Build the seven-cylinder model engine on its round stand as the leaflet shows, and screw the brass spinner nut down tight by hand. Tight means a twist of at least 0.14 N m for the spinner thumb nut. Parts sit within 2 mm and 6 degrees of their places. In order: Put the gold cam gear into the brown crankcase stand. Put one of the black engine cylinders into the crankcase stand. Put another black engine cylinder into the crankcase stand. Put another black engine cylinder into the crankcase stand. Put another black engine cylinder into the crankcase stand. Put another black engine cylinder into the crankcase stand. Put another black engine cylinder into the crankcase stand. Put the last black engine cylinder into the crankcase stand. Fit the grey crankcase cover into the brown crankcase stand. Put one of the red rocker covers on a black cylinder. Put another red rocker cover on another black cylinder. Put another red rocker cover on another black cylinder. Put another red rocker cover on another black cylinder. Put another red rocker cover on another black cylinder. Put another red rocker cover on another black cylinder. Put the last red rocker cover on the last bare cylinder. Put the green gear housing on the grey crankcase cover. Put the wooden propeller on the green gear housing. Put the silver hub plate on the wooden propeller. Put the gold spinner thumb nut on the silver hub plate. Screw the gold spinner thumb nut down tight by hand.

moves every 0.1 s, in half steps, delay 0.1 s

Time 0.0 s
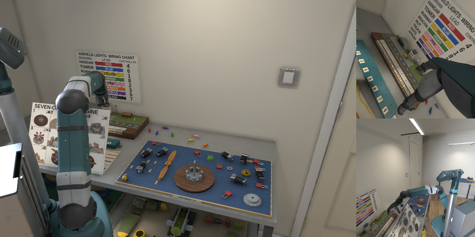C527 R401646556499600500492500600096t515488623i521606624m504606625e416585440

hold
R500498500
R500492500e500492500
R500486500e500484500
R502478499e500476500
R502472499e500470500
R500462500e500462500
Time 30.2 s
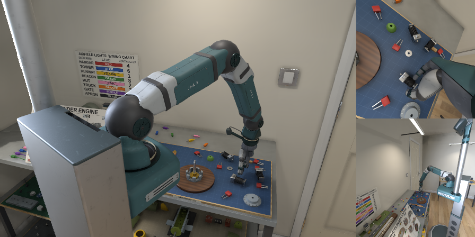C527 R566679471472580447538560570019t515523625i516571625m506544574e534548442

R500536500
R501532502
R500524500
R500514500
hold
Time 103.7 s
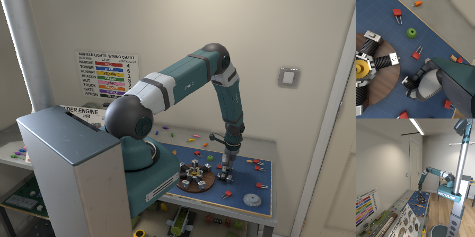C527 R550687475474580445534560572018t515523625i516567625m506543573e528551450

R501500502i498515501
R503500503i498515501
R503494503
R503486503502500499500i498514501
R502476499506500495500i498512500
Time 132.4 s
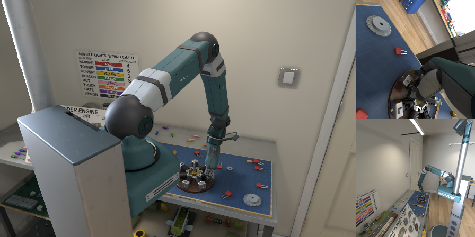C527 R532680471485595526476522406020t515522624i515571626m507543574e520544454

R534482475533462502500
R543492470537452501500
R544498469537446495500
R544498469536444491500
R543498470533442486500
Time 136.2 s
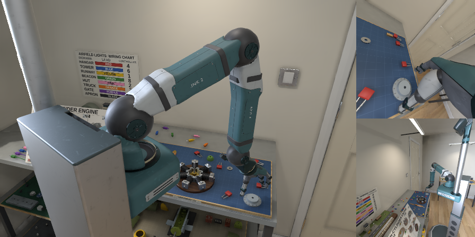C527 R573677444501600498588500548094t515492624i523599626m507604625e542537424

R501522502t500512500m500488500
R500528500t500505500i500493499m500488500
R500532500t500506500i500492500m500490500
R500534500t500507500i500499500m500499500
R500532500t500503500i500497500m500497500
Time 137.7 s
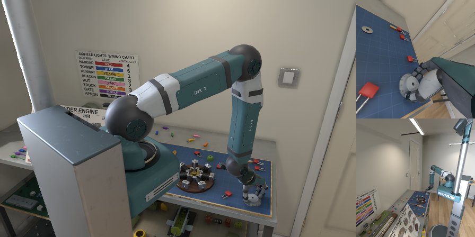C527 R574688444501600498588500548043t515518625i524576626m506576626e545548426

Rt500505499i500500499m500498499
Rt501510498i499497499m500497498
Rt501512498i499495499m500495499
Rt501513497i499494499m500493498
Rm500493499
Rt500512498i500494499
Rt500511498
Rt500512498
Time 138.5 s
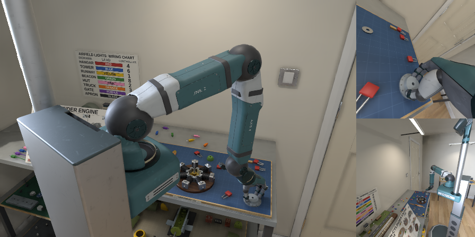C527 R574688444501600498588500548037t516521624i524573625m507574625e545548426

hold
R500496500
R500486500
R500470500t500510498i499496500m499494499
R497456503t500508499i499497500m499495499
R488446507500496500500
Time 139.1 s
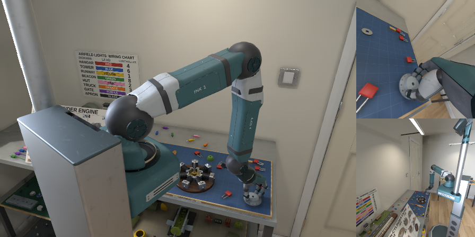C527 R574685444501600498588500548037t515521624i524573625m507574625e544545425

R476442515500494500500
R459446523500490500500i500496499
R444454530500486500500
R429466540500482500500
R421474546500478500500t500511498
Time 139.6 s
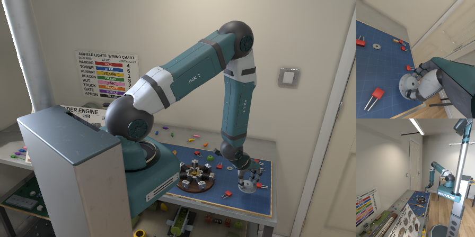C527 R566672448502600498584500554037t515521624i524573625m506574625e537532427

R417478550500476500500t500512497i499495499m500494498
R417480550498476501500t500513497
R416480548500476503500t501514497i499494499m500492498
R414478550501476502500
R412478551501474502500
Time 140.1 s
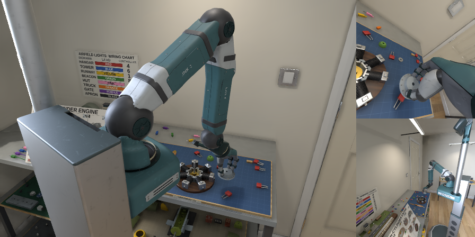C527 R546666460502600498572500570037t515522624i524573625m506574625e525525436

R414480550500474500500
R416482548500474500500
R421484546500474500500
R434488539501478502500
R446494532501484502500
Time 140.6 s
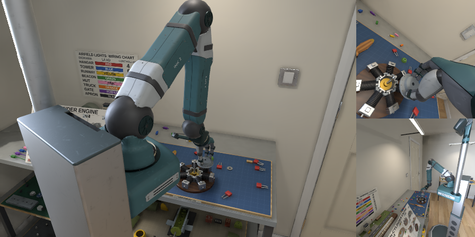C527 R525661471502600499554500584036t515522624i524573625m506573625e511520444

R464498522501490502500t500511498m500493498
R479502512500494500500t500509499i500496500m501494499
R489502506
hold
R498500501500500500500t500510498
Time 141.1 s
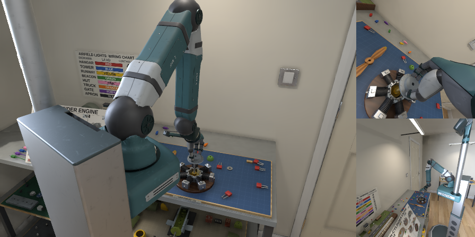C527 R517661476502600499546500589037t515521625i524573626m507573626e505520448

hold
hold
R497504500
R494508499
R496508501500500500500
R498506501
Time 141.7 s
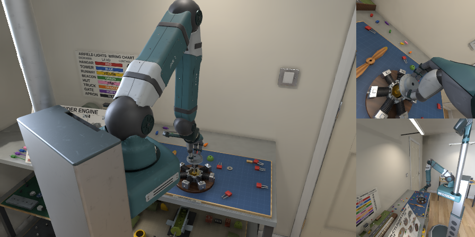C527 R517661476502600499546500589037t515521624i524573626m507573626e505521448

R500506500
R500506500
R500504500
R501502502
R501504502t502510498i499496499m499494498
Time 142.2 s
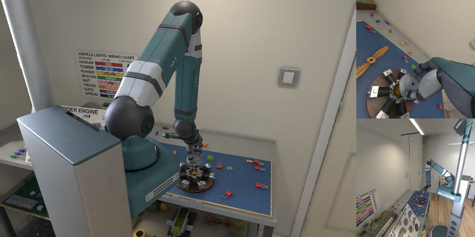C527 R517663476502600499546500589037t515521624i524572626m507573626e506522449

hold
R500504500
R499504498
R499504498
hold
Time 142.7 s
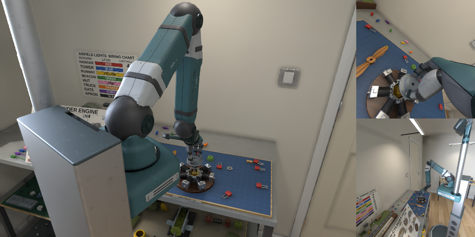C527 R517664476502600499546500589037t516521624i524572625m506573625e506523450

hold
hold
R500504500
R500510500498500501500
R499518498t500510498
R499526498498500501500
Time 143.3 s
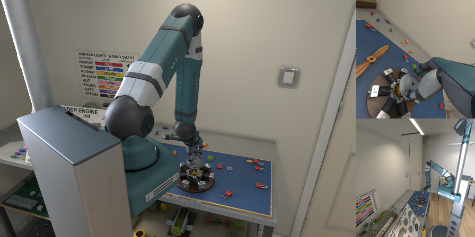C527 R517665476502600499546500589037t516521624i524573625m506573625e506524451

R499532498
R497544497t500512498i500496499
R500542500t501512498i499493499m500492498
R499534498t501513498
R499530498t501509499i499495500m500494499
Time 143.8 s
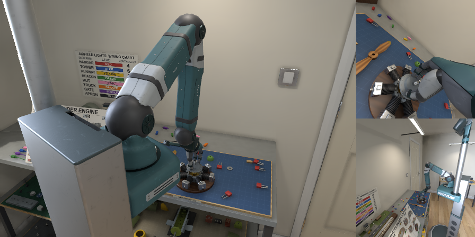C527 R517672476501600498546501589037t515521624i524572625m506574625e509532455

R500526500i499495499
R500518500502500499500t501511498i500494499m500493498
R500510500t501513498m500492498
Rt501510498i500496499m500494498
hold
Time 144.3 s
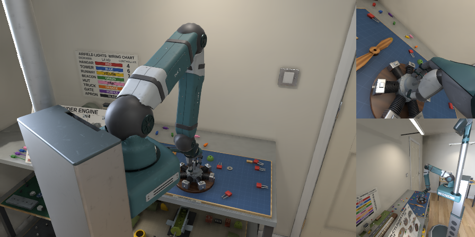C527 R517678476502600499546500589036t515521624i524572625m506573625e510538457

Rt501512498i499495499
Rt501513497m500493498
Rt501511498i499496499m500495499
Rt500503500i500499500m500498500
Rt500499500i500501500m500501500
Rt500496500i500503500m500503500
Rt500495500i500505500m500505500
Rt500490500i500510500m500510500
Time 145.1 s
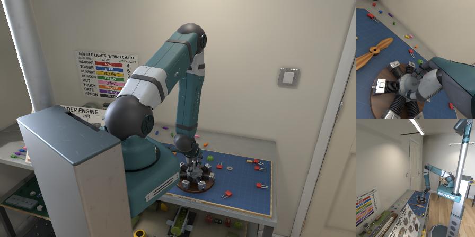C527 R517679476502600499546500589040t515519624i524574625m506574625e510538457

Rt500493500i500509500m500511500
Rt500496500i500505500m501509500
R500500500m500501500
Rm500497500
hold
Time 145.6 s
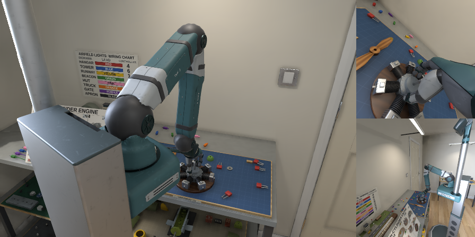C527 R517679476502600499546500589058t515511625i524583625m506586625e510538457

R500494500
R500484500
R500468500
R498456501
R497446503
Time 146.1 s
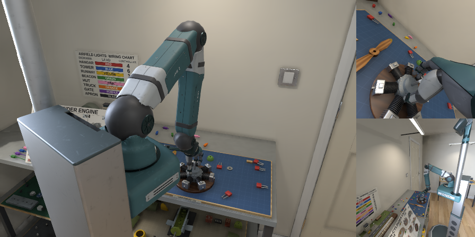C527 R517676476502600499546500589057t515511625i524583625m506582625e509535456

R492444509500498500500
R480454526501494502500
R465470549501488502500
R448490576501484504500
R432506594502482506500
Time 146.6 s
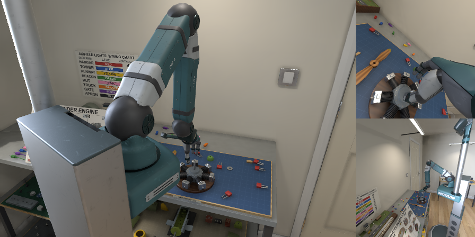C527 R513664482501600500542499591057t515511625i524583625m506582625e503523452

R421518606504482507500
R418522611505482506500
R416524612505484506500
R413522615504484507500
R413522615504486507500
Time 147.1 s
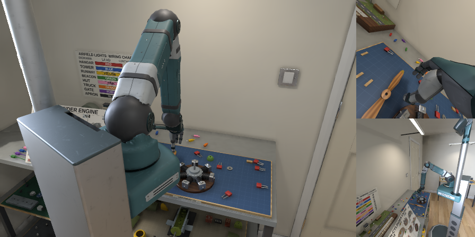C527 R495668508496600502528499596057t515511625i524583625m506582625e488529461

R416522615504488507500
R418526611504490507500
R421526606504492507500
R434528587
R449526567504496505500
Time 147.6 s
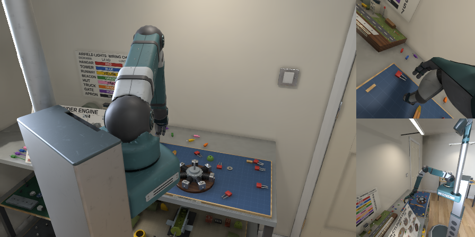C527 R476673534491600503518499598057t515511625i524583625m506582625e476542469

R469524541
R484518521
R494510508501500502500
hold
hold
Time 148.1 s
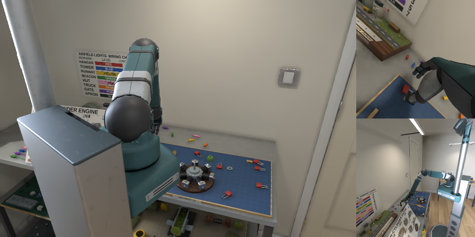C527 R466679547488599504516498599057t515511625i524583625m506582625e472552471

hold
Ri500501500m500499500
Rt500495500i498507501m499489497
Rt500486501i495514501m499474482
Rt500480499i494519499m499466464
Rt500482498i494514498m501473460
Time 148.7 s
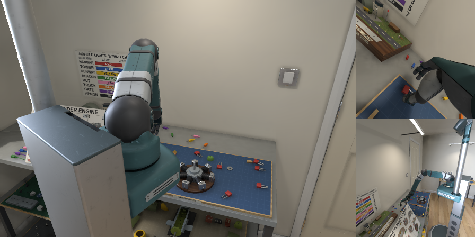C527 R466679547488599504516498599059t515506625i522590626m505570620e472552471

Ri495509498m501487471
Rm501496487
Rm500498493
Rm500500495
R500502500t500511501i500488501
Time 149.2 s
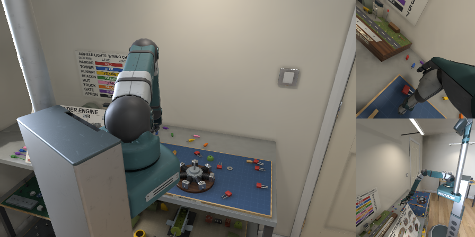C527 R466679547488599504516498599071t515488623i515605624m506543578e472552471

R500506500i500487501
R502512499t500513500i500488500
R502520499t500510496i500489489
R502526499t500511490i501487483
R502528499t501513483i501489484
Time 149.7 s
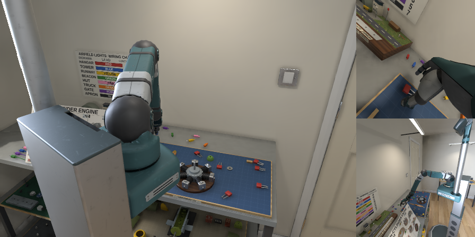C527 R467681547488599504516498599048t515503624i515588624m506544575e472554472

R502532499i501491491
R502534499t501511491i501497497
R500536500t500504497i501495500
R500534500t500504499
R500530500t499500500i500499500
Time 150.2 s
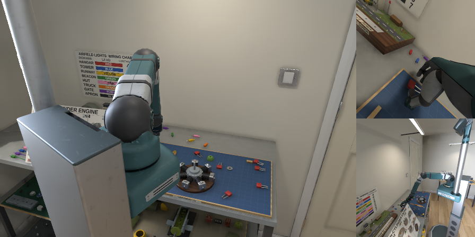C527 R467690546488599504516498599025t517519607i517574607m506544575e472561473

R502522499t500504499i500496499m500500498
R501512502t500499500i500498500m500500499
Rt501503499i501494498m500500498
Rt500499500i500499500m500500501
Rt500504499i500498499m500500499
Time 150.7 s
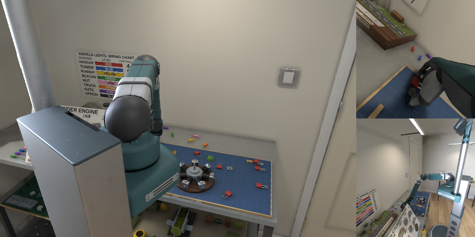C527 R467694547488599504516498599021t516520606i517570607m506544573e472566473

Rt500502500i499504501m500500501
Rt501511501i501490501m500500501
Rt501511501
hold
Rt500503500i500500499
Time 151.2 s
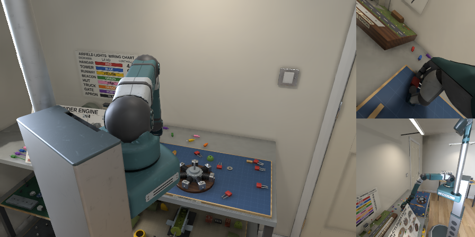C527 R467694547488599504516498599011t517527607i518563608m506543574e472566473

R500504500t500499498i500498497m500500499
Rt500502497i501495496m500500497
Rt500503498i501493497
Ri501495498m500500497
Rt500505499i501493498m500500497
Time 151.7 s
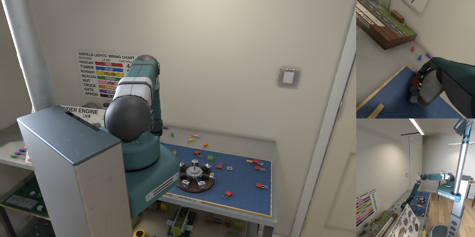C527 R467694547488599504516498599011t517527606i518563607m506544572e472566473

Rm500500497
Ri501492497m500500497
hold
Rm500500497
hold
R500498500m500500497
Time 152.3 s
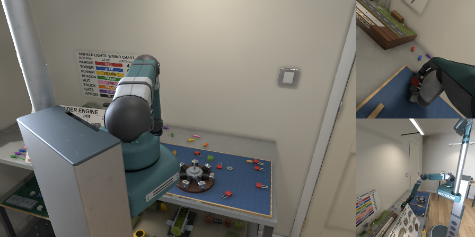C527 R467694546488599504516498599010t517528607i518563608m506544567e472566473

R500492500
R503478497
R506460492501502502500m500501498
R513450481501506502500
R522452464501508504500
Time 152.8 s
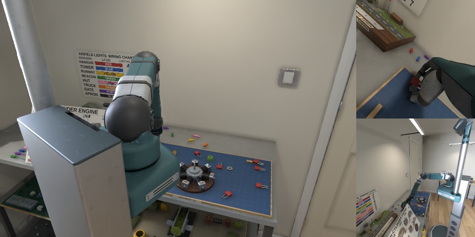C527 R467690546488599504517498599010t517529607i518563609m506544564e472561473

R535462445501514504500
R547474428501518507500
R554484417501520507500
R557488412501522507500
R557490412501524507500
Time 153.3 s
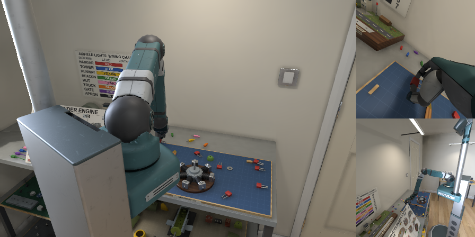C527 R475682533484598507528497596010t517529607i518563609m506545562e478548470

R557490412502524509500
R557490412504524507500
R557490412502526506500
R559492411501528507500
R558492413504528507500
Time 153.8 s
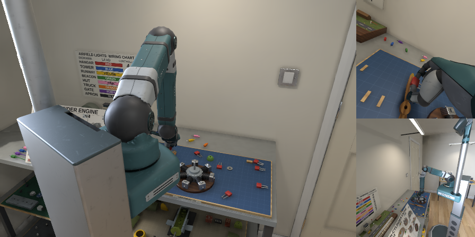C527 R490678509479597514549498587010t517529607i518563609m506545562e488541467

R553496423502526506500
R543502436501522504500
R532508453501516504500
R520510471501510502500
R511508486
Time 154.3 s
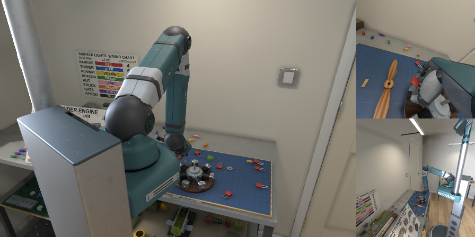C527 R501678491478595521566499575010t517529607i518563609m506545562e499541463

R505506493500502500500
hold
hold
hold
R501504502
R503508503t499502497
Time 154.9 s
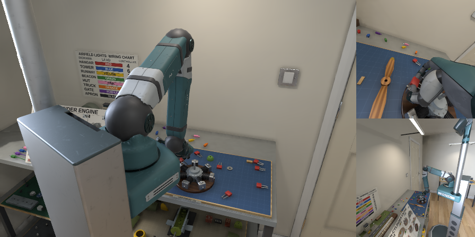C527 R503679489478595522568499573010t517529607i518563609m506545562e501543463

R504510502i501493496
R504508502
R503508500i501493497
R500508500
R500510500
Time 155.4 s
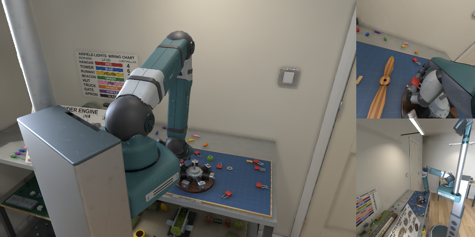C527 R503681490478595522568499573011t517528606i518563608m506545562e501545464

R500508500t500502498
R500506500
R500506500t500502499
R500506503
R500506503
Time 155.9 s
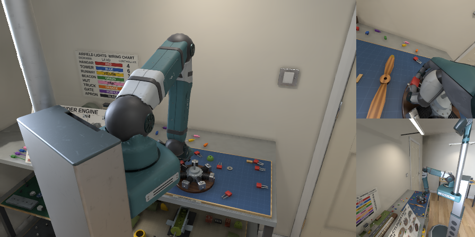C527 R503683490478595522568499573011t517528606i518563608m506545562e501547465

hold
R500502500
hold
hold
Rt500501499i501497499
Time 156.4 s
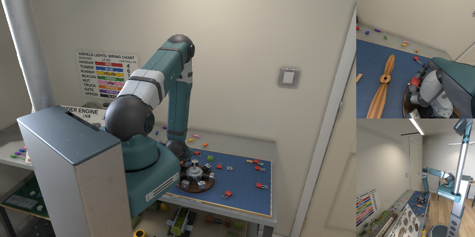C527 R503684490478595522568499573011t517528607i518563608m506545562e501547465

Rt500499500i500499500
Rt500498500i500502500
Rt499495501i499505500
Rt499493500i499510499m500499503
Rt499492500i499510499m500499507
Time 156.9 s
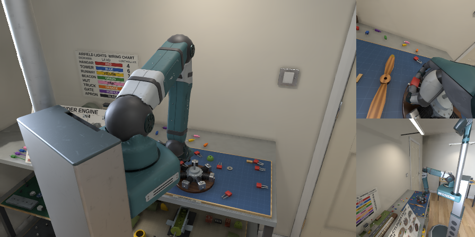C527 R503684490478595522568499573014t517526606i518564608m506545562e501548465

Rt499493500i499505499m500498507
Rt500498500m500499507
Rt500503500i500498500m500500505
Rm500501504
hold
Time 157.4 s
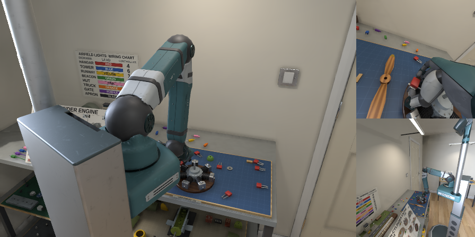C527 R503684490478595522568499573023t516519606i517573607m506543572e501548465

R500498500
R500494500
R500490500
R504482505
R513474515500502500500
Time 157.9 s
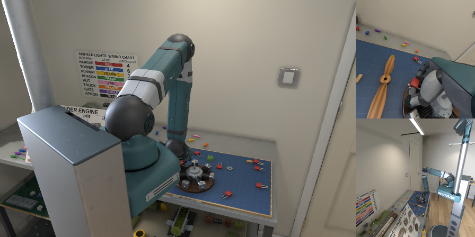C527 R503683490478595522568499573021t516522606i517571607m506544574e501547465

R528472534500504500500
R544474554501506502500
R561480574503508500500
R573490590503510500500
R576504590501508502500
